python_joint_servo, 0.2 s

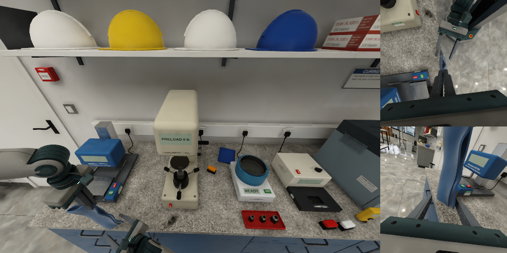R joints 8 -5 -70 90 -9 -28 5, 362 365 929, 42 84 -34, 91 -38 17, 75. L joints -40 107 21 140 83 -68 -31, 368 401 1122, 0 1 -100, -100 0 0, 5. Torso joints 914. Camera 142 7 1658, 83 2 -56, 3 -100 0
right.servo_j([0.131, -0.086, -1.222, 1.567, -0.161, -0.484, 0.088])
right.gripper.move(0.075)
left.servo_j([-0.691, 1.861, 0.374, 2.437, 1.451, -1.189, -0.533])
left.gripper.move(0.005)
torso.move(0.914)

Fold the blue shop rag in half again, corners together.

left.servo_j([-0.692, 1.863, 0.374, 2.436, 1.453, -1.188, -0.532])
left.gripper.move(0.000)
